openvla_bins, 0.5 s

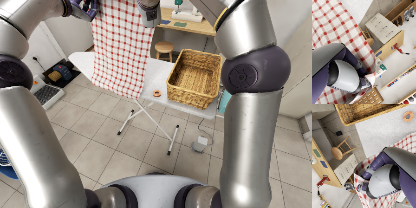R -26 -383 493, -22 -79 57, 17 54 82, 0, tips 16 45 137, 23 55 138, 6 54 139, -12 53 134. L -286 -464 552, 36 -89 26, -5 -30 -95, 0, tips 16 -46 137, 23 -57 139, 6 -53 139, -12 -52 134. Camera 1436, 0 -61 -80

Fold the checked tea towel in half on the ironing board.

98 189 93 121 113 105 0 128 128 128 128 128 128 128 128 128 128 128 128 104 197 99 99 131 160 0 128 128 128 128 128 128 128 128 128 128 128 128
